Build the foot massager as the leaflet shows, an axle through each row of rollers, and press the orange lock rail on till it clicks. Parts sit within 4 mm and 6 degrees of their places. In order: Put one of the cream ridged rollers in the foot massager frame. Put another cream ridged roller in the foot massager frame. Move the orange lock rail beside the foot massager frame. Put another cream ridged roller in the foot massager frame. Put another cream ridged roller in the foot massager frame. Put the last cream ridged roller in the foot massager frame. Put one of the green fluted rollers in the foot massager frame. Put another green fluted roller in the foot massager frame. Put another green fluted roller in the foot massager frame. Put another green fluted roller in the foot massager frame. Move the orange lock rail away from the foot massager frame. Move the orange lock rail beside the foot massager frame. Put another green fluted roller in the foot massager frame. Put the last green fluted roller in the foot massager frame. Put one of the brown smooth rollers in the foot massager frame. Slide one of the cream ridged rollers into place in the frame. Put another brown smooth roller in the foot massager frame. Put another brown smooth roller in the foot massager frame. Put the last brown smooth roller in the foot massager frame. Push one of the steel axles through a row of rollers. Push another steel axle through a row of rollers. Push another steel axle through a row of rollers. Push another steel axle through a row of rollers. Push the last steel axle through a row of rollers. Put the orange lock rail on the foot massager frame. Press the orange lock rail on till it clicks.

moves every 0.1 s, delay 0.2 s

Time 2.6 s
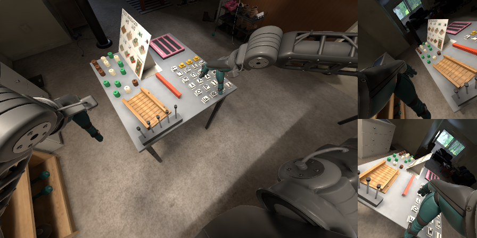C562 R535593345500600500441500581096t515488623i521606624m504606625r487607622e633535289 L438577291500600500559500419096t515512623i521394624m504394625r487393622e399579216 E464562

hold
E490498
E466494
E432489
E399483
E375480
E368478
E378480
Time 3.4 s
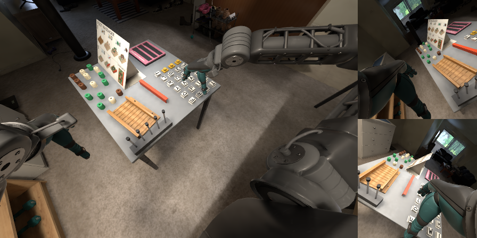C561 R516594345500600500430500571096t515488623i521606624m504606625r487607622e621536305 L428578277500600500570500429096t515512623i521394624m504394625r487393622e401580197 E452560

E405484
E441490
hold
hold
hold
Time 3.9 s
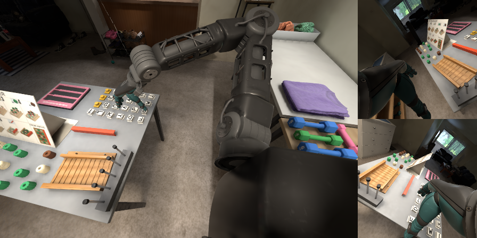C555 R449591333500600500402500518096t515488623i521606624m504606625r487607622e559533360 L416575227500600500598500482096t515512623i521394624m504394625r487393622e439577146 E419555

hold
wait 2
B500500499
B500500492
B500500479
B500500464
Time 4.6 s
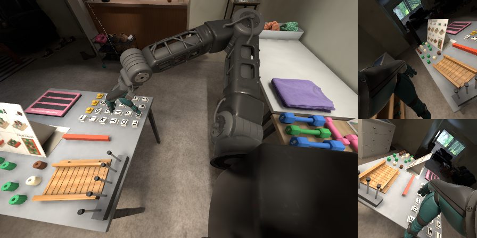C554 R443592330500600500401500512096t515488623i521606624m504606625r487607622e550533363 L416575221500600500599500488096t515512623i521394624m504394625r487393622e445577142 E417554

B500500451
B500500440
B500500431
B500500425
B500500421
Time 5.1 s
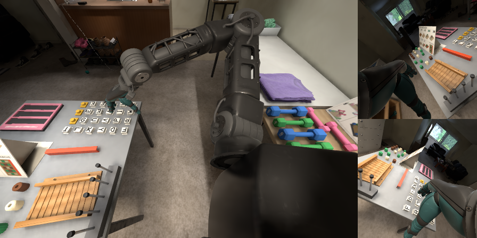C554 R448598335500600500401500514096t515488623i521606624m504606625r487607622e557539365 L419581227500600500599500486096t515512623i521394624m504394625r487393622e446583147 E417554

B500500421
B500500424
B500500430
B500500438
B500500449
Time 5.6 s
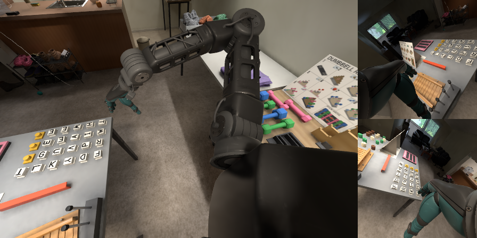C555 R448595331500600500401500515096t515488623i521606624m504606625r487607622e557536361 L418579224500600500599500485096t515512623i521394624m504394625r487393622e445580143 E417554

B500500462
B500500476
hold
hold
hold
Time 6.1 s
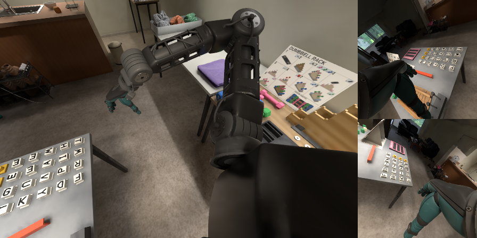C555 R445596327500600500401500514096t515488623i521606624m504606625r487607622e554538358 L417580219500600500599500486096t515512623i521394624m504394625r487393622e444581140 E417554

hold
hold
hold
Li499500500m500508500r500502501
Li497500500m500530494r500525500
Li495500500m501553474r501555484
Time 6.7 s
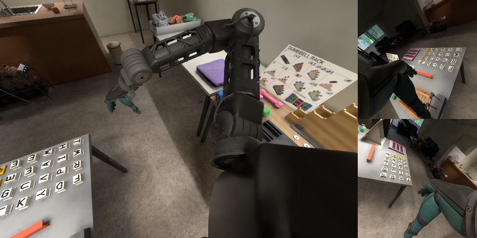C555 R445596327500600500401500513096t515488623i521606624m504606625r487607622e553537358 L417580219500600500599500486096t515512623i521394624m504394625r487393622e444581139 E417554

Li495500500m502552453r502560458
Lm502531457r502539446
Lr502512463
Lr501502483
Lm500500498r500500495
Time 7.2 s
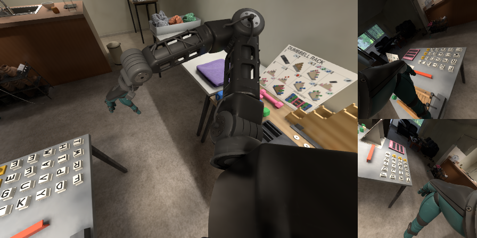C555 R445596327500600500401500513096t515488623i521606624m504606625r487607622e553538358 L417580219500600500599500487072t515512623i516395624m506455583r489458584e444581139 E417554

Lm500500499
Lr500500499
hold
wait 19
L497502495502497501500t500499500e503496490
L494505489503494502500t500498501i500502501e506493480
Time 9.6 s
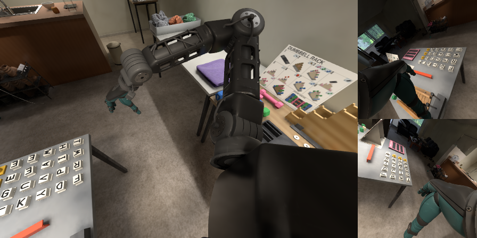C555 R445596327500600500401500513096t515488623i521606624m504606625r487607622e553538358 L417580219500600500599500486072t515512623i515395624m506456575r490460566e444581139 E417554

L491509481505490503500e510494471
L488512477507487504500t500497501i500504501e513496468
L486512474509485505500e516494464
L486512472509485505500t500496501i500503501e518496465
L486513470509484505500
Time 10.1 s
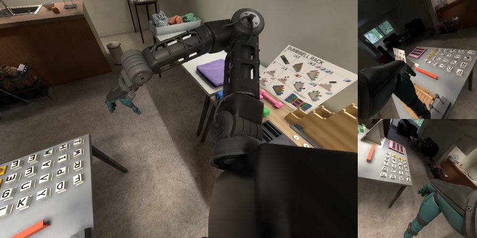C554 R443597330500600500401500510096t515488623i521606624m504606625r487607622e550538365 L414584214494600508600505505067t515509624i515398625m506456575r490460566e452580133 E417554

L486513471509484505500t500497500i500503500
L486515472509484505500t500493502i500510502m500500499r500500499
L485515472509484505500t500497500i500502500r500500499
L484514472509484505500t500493501i500506501
L484514473509484505500t500483501i500515501m500500497r500500497
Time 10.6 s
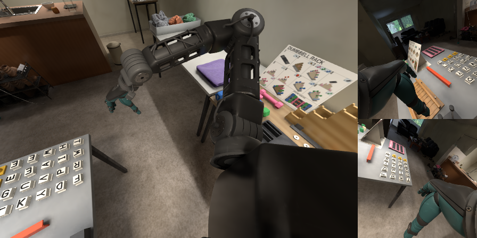C555 R445596327500600500401500513096t515488623i521606624m504606625r487607622e553538358 L404590197482596521594511531058t515503625i515405626m506456574r490460566e457581114 E417554

L486514473509484506500t500500499i500501499m500500501r500500501
L486515473508484506500t500502500i500498500m500500501r500500501e516504484
L486514472508484505500t500491499i500508499m500500499r500500499
L484513472509484505500t500501499i500500499m500500501r500500501
L484513473509483505500t500503498i500497498m500500501r500500501
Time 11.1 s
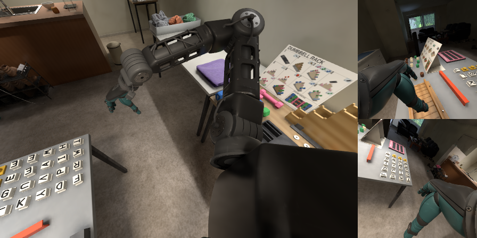C555 R445596326500600500401500513096t515488623i521606624m504606625r487607622e553538358 L396597184466590528581512558050t515498626i515409627m506456574r490460566e465585105 E417554

L485516474509483505500t500504499i500495499
L486516474509484505500t500496500i500507500m500500499r500500499
L486515474509484505500t500496500i500504500m500500499r500501500
L486514474508485505500t500490500i500510500r500500499
L487513476507486505500t500499500i500498500m500500501r500500501
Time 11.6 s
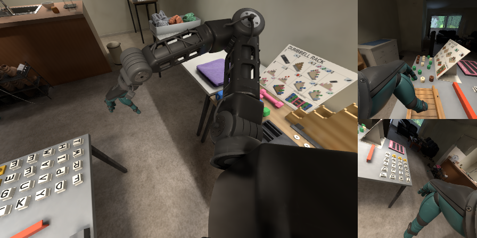C555 R445595327500600500401500513096t515488623i521606624m504606625r487607622e553537358 L387604170451581531560506580043t515493625i515415626m506456574r490460566e471588100 E417554

L490510481506489504500i500498500
L493507486504492503500
L496503492502495502500
hold
hold
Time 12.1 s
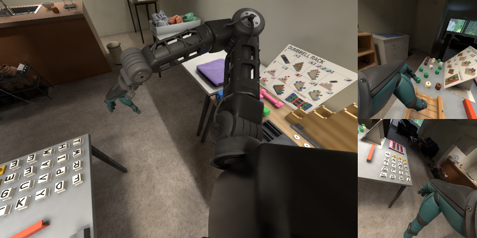C555 R445595326500600500401500513096t515488623i521606624m504606625r487607622e553537358 L381609160439574528543501590040t515491625i515415626m506456574r490460566e475590098 E417554

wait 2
L500500498 B500500499
L501500496e503495497 B500500497
L502500494500499500500 B500500495
L504500493500498500500 B500500493
L505501492 B500500492
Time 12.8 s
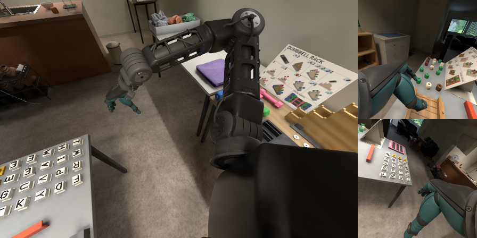C555 R445596327500600500401500514096t515488623i521606624m504606625r487607622e554537358 L381609159439574528542501591041t515491625i515415626m506456574r490460566e475589098 E417554

L505500489500498500500 B500500490
L506500487500498500500 B500500488
L506500486500497500500 B500500486
L507500484500497500500 B500500485
L508500483500497500500 B500500484
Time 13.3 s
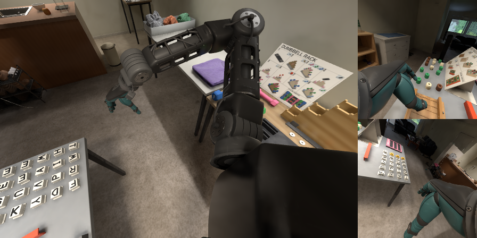C555 R445596327500600500401500514096t515488623i521606624m504606625r487607622e553538358 L383609154438574526539501592041t515491625i515415626m506456574r490460566e479588095 E417554

L510500481500496500500 B500500483
L511500480500496500500 B500500482
L511500480500496499500 B500500480
L512500479500496499500 B500500479
L513499477500495500500 B500500478
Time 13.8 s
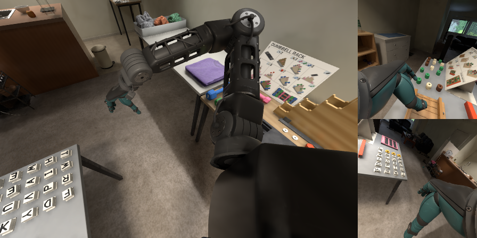C554 R442592331500600500401500512096t515488623i521606624m504606625r487607622e549534364 L387606148436574521531501595041t515491625i515415626m506456574r490460566e486581095 E417554

L515500476500495500500 B500500477
L515500476500495500500 B500500476
L515500476500495500500 B500500476
L516500476500495500500 B500500475
L518500475500495500500 B500500474
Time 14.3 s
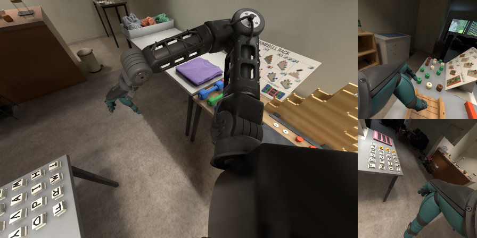C555 R443597333500600500401500513096t515488623i521606624m504606625r487607622e550538365 L395610137435574515523500597041t515491625i515415626m506456574r490460566e497578091 E417554

L519500475500495500500 B500500474
L519500475500495500500 B500500474
L519500476500495500500 B500500474
L519500477500495500500 B500500474
L520500477500495499500 B500500474
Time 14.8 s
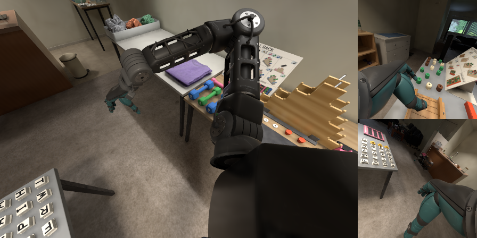C555 R443596333500600500401500511096t515488623i521606624m504606625r487607622e549538367 L406609125433574509513500599041t515491625i515415626m506456574r490460566e512566089 E417554

L520500477500495499500 B500500474
L521500477500494500500 B500500475
L521500479500495500500e524483503 B500500475
L520500480500495500500 B500500476
L519500481500495500500 B500500476
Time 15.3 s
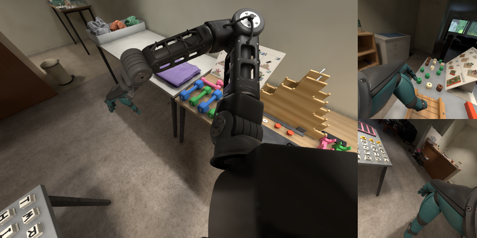C555 R440601328500600500401500513096t515488623i521606624m504606625r487607622e547542360 L410614108433574504506500600041t515491625i515415626m506456574r490460566e516558083 E417554

L519500482500495500500 B500500477
L519500482500496500500 B500500478
L519500483500496500500 B500500479
L518500485500496500500 B500500480
L517500487500496500500 B500500482
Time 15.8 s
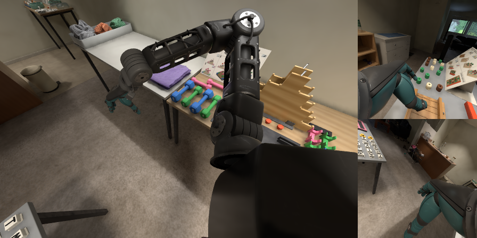C555 R439599329500600500401500512096t515488623i521606624m504606625r487607622e546540362 L420612099433574498497500600041t515491625i515415626m506456574r490460566e528549087 E417554

L515500487500497499500 B500500483
L514499488500497499500 B500500484
L513499489500497500500 B500500485
L512500491500497500500 B500500487
L511500492500498500500 B500500489
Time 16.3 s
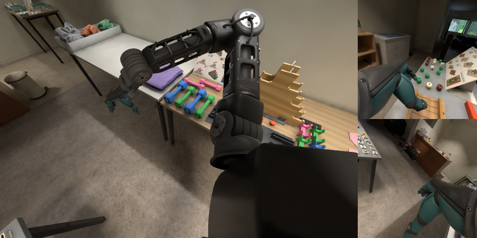C554 R444597330500600500401500512096t515488623i521606624m504606625r487607622e552539362 L434611093434575494491500600041t515491625i515415626m506456574r490460566e541542091 E417554

L510500493500498500500 B500500490
L508500495 B500500492
L506500496500499500500 B500500494
L504500497500499500500 B500500496
L503500498 B500500497
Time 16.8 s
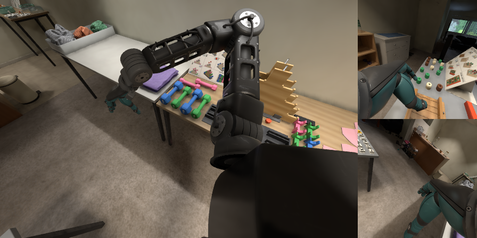C555 R446598330500600500401500512096t515488623i521606624m504606625r487607622e554540363 L440612089434574491487500599041t515491625i515415626m506456574r490460566e547540094 E417554

L501500499
hold
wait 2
E505500
E518500
E540499
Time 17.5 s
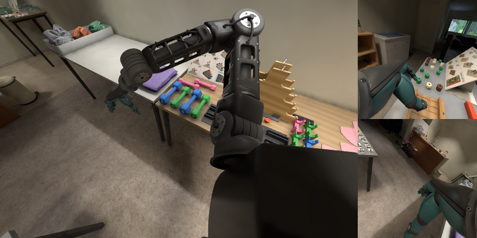C555 R445598330500600500401500512096t515488623i521606624m504606625r487607622e553540363 L441612088434574491486500599041t515491625i515415626m506456574r490460566e548540095 E417554

E565498
E591496
E615495
E637494
E656494
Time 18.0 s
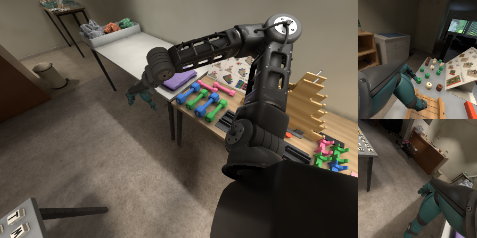C554 R461597339500600500404500529096t515488623i521606624m504606625r487607622e573538353 L415610102433574502504500600041t515491625i515415626m506456574r490460566e521538090 E433554

E670493
E681493
E687493
E688493
E685493
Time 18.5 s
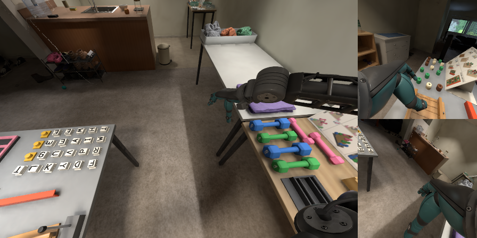C553 R548597335500600500449500586096t515488623i521606624m504606625r487607622e640539270 L355611190452574547570500572041t515491625i515415626m506456574r490460566e425539109 E475552

E677493
E665494
E649494
E629495
E606496
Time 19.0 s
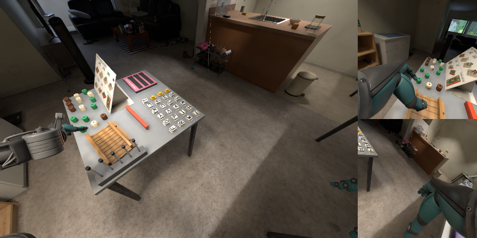C550 R611599256500600500541500591096t515488623i521606624m504606625r487607622e610540143 L382612332511574566599500484041t515491625i515415626m506456574r490460566e356540228 E529550

E580497
E553498
hold
hold
hold
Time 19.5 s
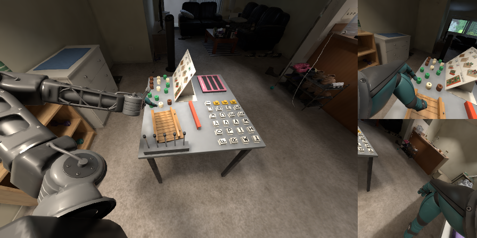C549 R606597188500600500586500551096t515488623i521606624m504606625r487607622e540539096 L462611382547574548571500430041t515491625i515415626m506456574r490460566e381539312 E562549

hold
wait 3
L501502507500498500500t500499500i500503500
L502503516500496500500t500494500i500508500m500500498r500500498
L502505526500495500500t500498500i500503500m500500499r500500499
L502507533500493500500t501490499i501510499m500500497r500500498
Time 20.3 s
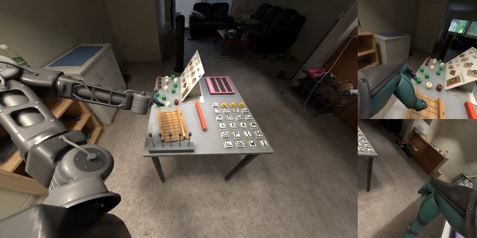C549 R602600180500600500589500545096t515488623i521606624m504606625r487607622e531542093 L472614385549574546568500426040t515491625i515416626m506456574r490460566e387543321 E563549

L504508539500491500500t500501500i500497500m500500501r500500501
L505509544500490500500t500501500i500498500
L505510546500490500500
L504510546501490500500t500501500
L504509542501491500500
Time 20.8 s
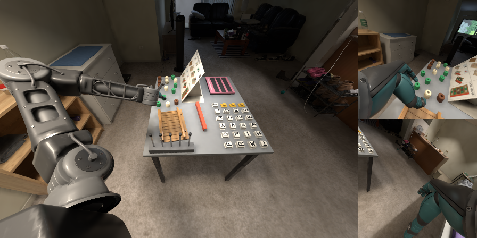C549 R603600180500600500589500545096t515488623i521606624m504606625r487607622e531542093 L473617401543574551576500435033t515487625i515420625m506457574r490460566e393549330 E563549

L503509537500492500500t500499500i500501500
L503507529500494500500
L502505521500495500500
L501502511
hold
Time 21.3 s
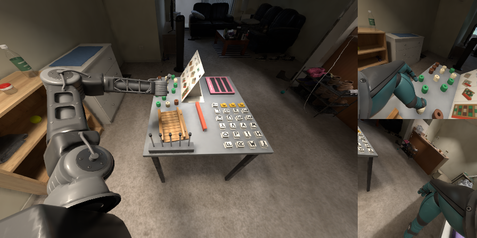C549 R603600180500600500589500545096t515488623i521606624m504606625r487607622e531542093 L475622422535575556585500447034t515487625i515419625m506456574r490460566e403561341 E563549

L500500500501500500500
hold
L500500500
hold
R500504500e500504500 L500504500e500504500
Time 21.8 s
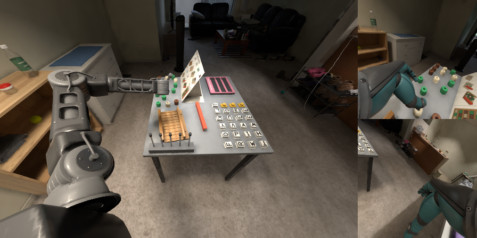C549 R603600180500600500589500545096t515488623i521606624m504606625r487607622e531542093 L475623425534574558586500449034t515487625i515420625m506456574r490460566e405563342 E563549

R500511500e500511500 L500511500e500512500
R500520500e500519500 L500520500e500519500
R500526500e500523500 L500525500e501523500
R500529500e501525500 L500529500e501525501
R500527500e501524500 L500526500e501524501
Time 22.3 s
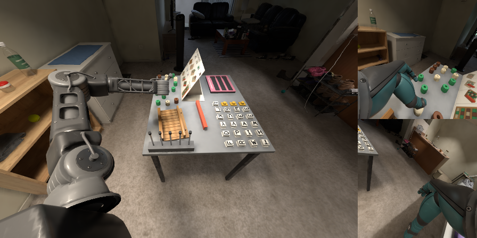C549 R602601182500600500589500545096t515488623i521606624m504606625r487607622e530541094 L474624426534574558586500449034t515487625i515420625m506456574r490460566e404562344 E563549

R500522500e500523500 L500523500e500523500
R500522500e500523500 L500522500e500523500
R500521500e500523500 L500522500e500523500
R500523500e500522500 L500522500e500522500
R500520500e499522500 L500520500e500521500
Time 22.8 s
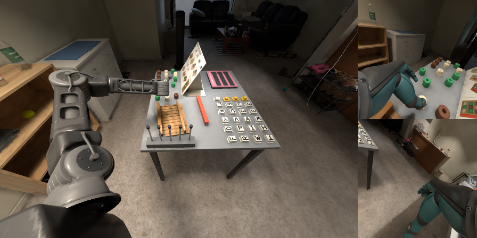C549 R601604178500600500589500545096t515488623i521606624m504606625r487607622e530543091 L474626423534574558586500449034t515487625i515420625m506456574r490460566e404564341 E563549

R500515500e499520500 L500514500e499519499
L500506500
hold
hold
hold
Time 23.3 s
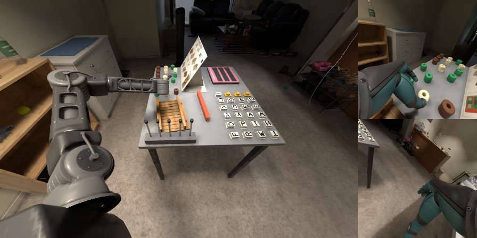C549 R601598178500600500590500544096t515488623i521606624m504606625r487607622e528540092 L477621425535574557585500448034t515487625i515420625m506456574r490460566e405561343 E563549

hold
L501507502
L503514504
L505518504
L505517504
L503516504500499500500
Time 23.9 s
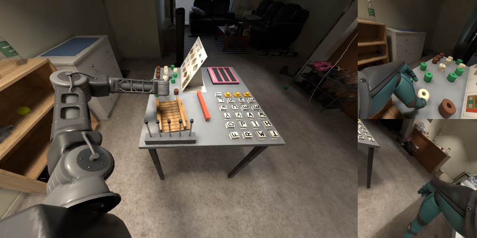C549 R601599178500600500590500544096t515488623i521606624m504606625r487607622e528541092 L477624426535574557585500448034t515487625i515420625m506456574r490460566e406563344 E563549

L502514505
L502513505
L503510505
L502506503
hold
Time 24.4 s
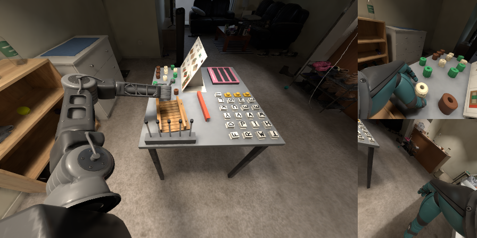C549 R601599178500600500590500544096t515488623i521606624m504606625r487607622e528541092 L479632428535574557586500448034t515487625i515420625m506456574r490460566e410567346 E563549

hold
Lt500496500i500505500
hold
Lt500496500i500505500
Lt500496500i500505500
Lt500496500i500505500
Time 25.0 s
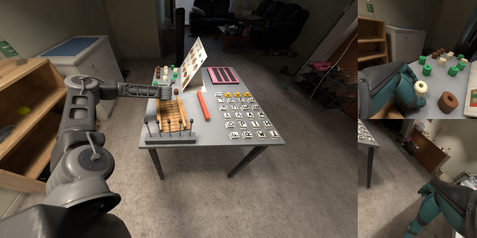C549 R601599178500600500590500544096t515488623i521606624m504606625r487607622e528541092 L480633429534574557586500448030t515484625i515423625m506456574r490460566e411568347 E563549

Lt500496500i500505500
Lt500495500i500505500
Lt500495500i500505500
Lt500494500i500505500
Lt500495499i500505499
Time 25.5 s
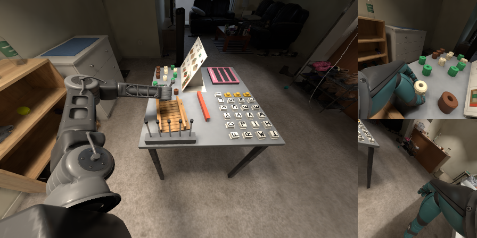C549 R601599178500600500590500544096t515488623i521606624m504606625r487607622e528541092 L480633429535574557586500448020t516479625i515430626m506456574r490460566e411568347 E563549

Lt500490497i501510497m500500497r500500497
Lt501485496i502515496
Lm500500497r500500497
Lt501485496i502515496m500500497r500500497
Lt501485497m500500497r500500497
Lm500500497
Lm500500497r500499497
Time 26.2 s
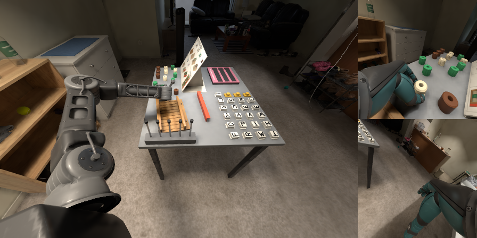C549 R601599178500600500590500544096t515488623i521606624m504606625r487607622e528541092 L480633429534574557586500448018t515477624i515432625m506456570r490460562e411568347 E563549

hold
Lm500500497r500499497
hold
Lm500500497r500499498e502495500
hold
Le503492500
Lm500499499r500499499
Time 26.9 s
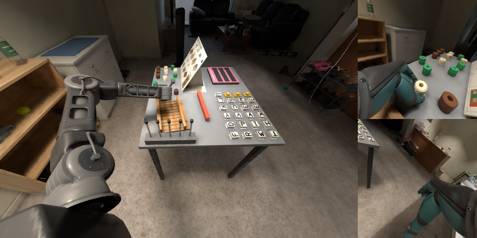C549 R601599178500600500590500544096t515488623i521606624m504606625r487607622e528540092 L480633429535574557586500448018t515477624i515432625m506456564r490458557e411568347 E563549

Le504492501
hold
Le505490501
L500498500
L500492500
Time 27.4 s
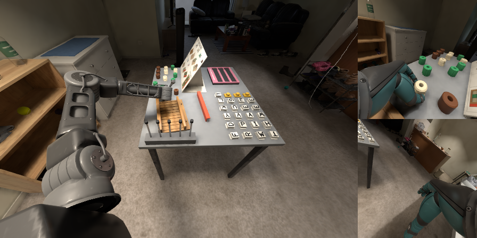C549 R601599178500600500590500544096t515488623i521606624m504606625r487607622e528541092 L480634429534574558586500449018t515477624i515432625m506455563r490457555e413564347 E563549

L501483499e500486498
L501474498
L502469496499501502500
L502469491496503506500
L503474486493505510500
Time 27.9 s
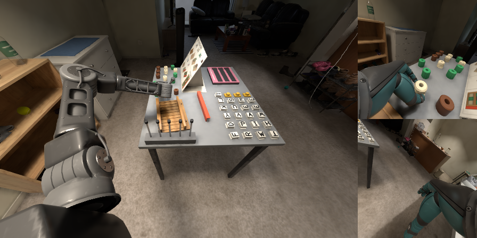C549 R601599178500600500590500544096t515488623i521606624m504606625r487607622e528540092 L480628428535574558586500448018t515477624i515432625m506455563r490457555e413558347 E563549

L504483485491507512500
L505492485490507513500
L506497485490507514500
L506498484490507515500
L506498485490508514500
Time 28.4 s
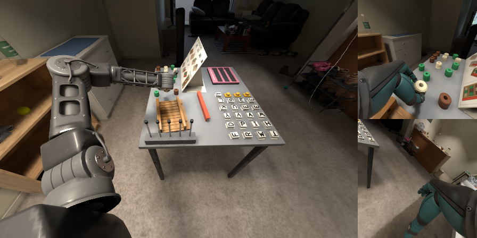C549 R601599178500600500590500544096t515488623i521606624m504606625r487607622e528541092 L481617421526585546580508441018t515477624i515432625m506455563r490457555e412551345 E563549

L506499485490507514500
L506498485490507514500e508507505
L506499484490507514500e510502505
L505497485490507514500e511500504
L505498485490507514500e512501505
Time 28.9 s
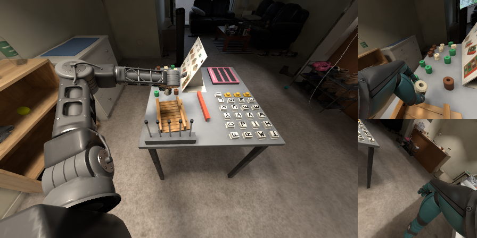C549 R601599178500600500590500544096t515488623i521606624m504606625r487607622e528541092 L484616412505596526567516428018t515477624i515432625m506455563r490457555e416555347 E563549

L506498485490507515500
L507497484490508514500
L507499484489508514500
L506498484490507514500
L506499484490507514500
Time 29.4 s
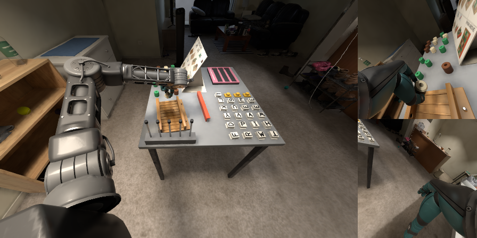C549 R601599178500600500590500544096t515488623i521606624m504606625r487607622e528541092 L485616404484598512554519418018t515477624i515432625m506455563r490457555e422553349 E563549

L507499483490507514500
L507500483489507514500
L506501483489507514500
L506501483490507514500
L506500483490508514500
